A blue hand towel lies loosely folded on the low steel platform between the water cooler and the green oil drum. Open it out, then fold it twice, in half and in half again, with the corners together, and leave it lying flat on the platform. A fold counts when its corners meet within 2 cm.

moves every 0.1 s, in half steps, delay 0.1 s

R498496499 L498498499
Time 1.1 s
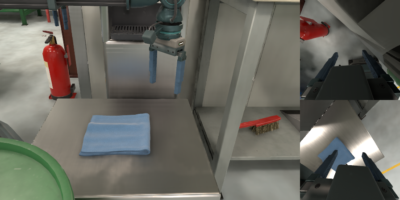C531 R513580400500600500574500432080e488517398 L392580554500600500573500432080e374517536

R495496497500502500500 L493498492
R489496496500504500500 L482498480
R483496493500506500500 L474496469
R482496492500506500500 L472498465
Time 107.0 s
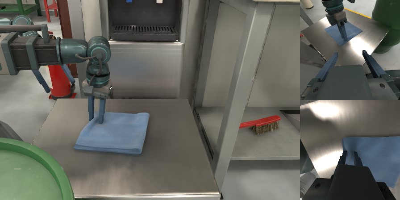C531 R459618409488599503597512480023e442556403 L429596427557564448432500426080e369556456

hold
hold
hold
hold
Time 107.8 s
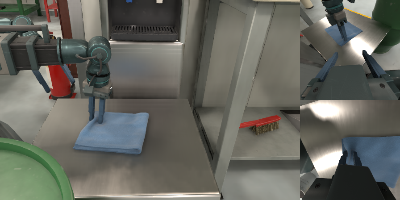C531 R459618409488599503597513480020e443556403 L429596427556564448432500426080e369556456

hold
R496498500501500503497
hold
R497498501
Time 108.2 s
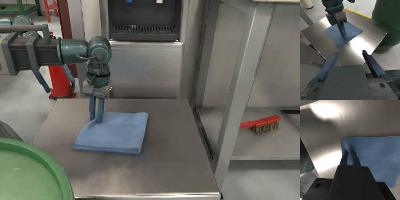C531 R459618409487599503597513480014e443556403 L429596427556564448432500426080e369556456

hold
R497498501500500500497
hold
R497498501500500500497
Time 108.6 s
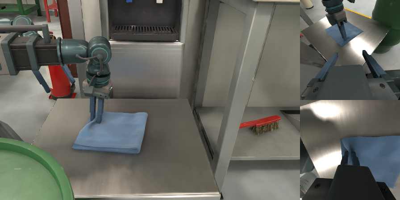C531 R459618409487599503597513480008e442556403 L429596427556564448432500426080e369556456

hold
hold
hold
R497498501501500503497
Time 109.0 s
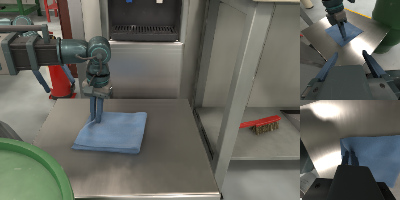C531 R459618410488599503597513479008e442556403 L429596427556564448432500426080e369556456

R498498499501500503507
R500498500500500500507
hold
hold
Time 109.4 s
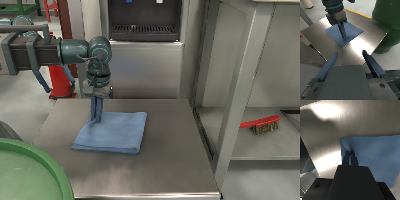C531 R459618410487599503597513479006e443556403 L429596427556564448432500426080e369556456

hold
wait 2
R491498499500498500500
R484498500500494500500
R478498499500492500500
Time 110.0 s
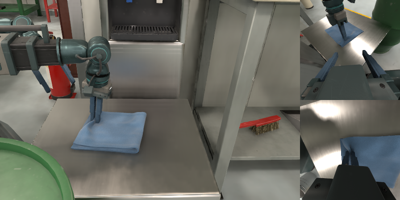C531 R457618409487599503597513481006e441556403 L429596427556564448432500426080e369556456

R475498499501492503500
R470498496501492503500
R467498497499492502500
R467498497499492502500
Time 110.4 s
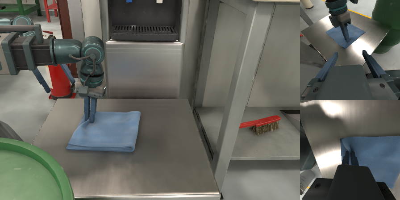C531 R452618409486599502598514487006e436556403 L429596427556564448432500426080e369556456

R469498498501492503500
R470498496502490501500
R472498496500492500500
R474498497499494502500
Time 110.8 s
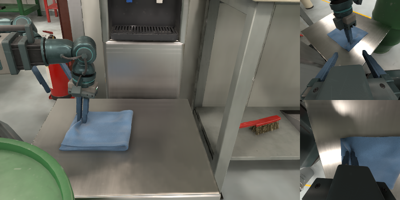C531 R446618408486599501599514493006e431556402 L429596427556564448432500426080e369556456

R480498498499494502500
R487498499
hold
hold
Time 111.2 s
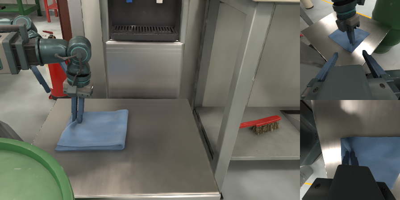C531 R444618408485599501599515495006e429556403 L429596427556564448432500426080e369556456

hold
R498494499 L500494500
R498480499e501482498 L500480500e500482500
R498462499e501466498 L499462502e499466502
R498448499e503454499 L497448501e497454501
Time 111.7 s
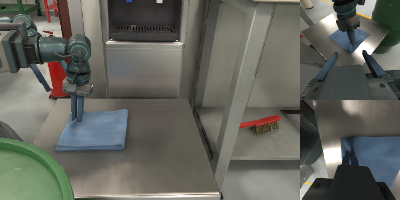C531 R444613408485599501599515495006e429552402 L429591427557564448432500427080e369552456

R499442502e503454499 L498444499e496454502
R499444502e503454499 L500446500e497454501
R500452500e498454499 L500454500e503454499
R498468499e497470498 L498470499e501470498
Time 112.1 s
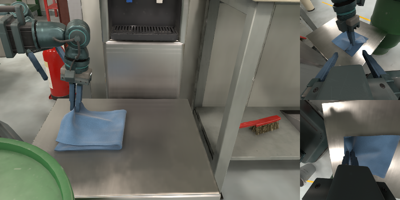C531 R444603408485599501599515495006e429542403 L429582427556564448432500426080e369542456

hold
hold
L499498502
hold
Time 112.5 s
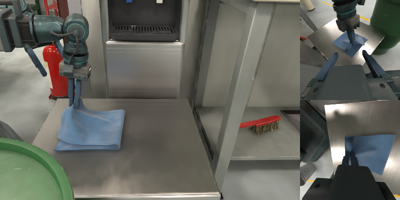C531 R444603408485599501599515495006e429541402 L429581427557564448432500426080e369541456

hold
R511496502500498500500
R522496501500496500500
R531498502500496500500
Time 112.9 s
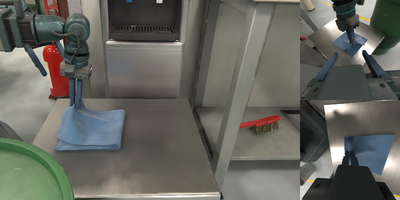C531 R447603408484599501599516497006e431541403 L429581427556564448432500426080e369541456

R536498502500496500500
R541498501501494498500
R542498499501494498500
R541498501500494500500
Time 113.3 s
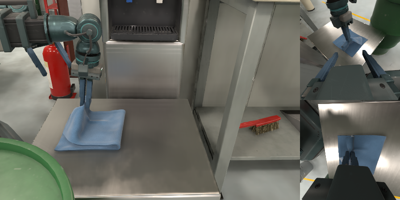C531 R455603408485599500599515500006e439541403 L429581427556564448432500426080e369541456

R537498503500494500500
R533498503
R527498502500496500500
R513498501
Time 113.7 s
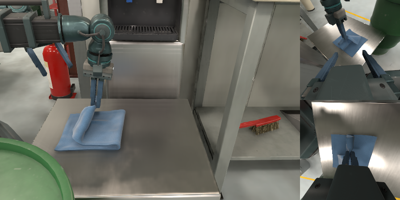C531 R462603409484599500599516504006e447541404 L429581427556564448432500426080e369541456

R504498500
hold
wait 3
R498490499e498492499 L500488500e500492500
R498474499e498476499 L500474500e500476500
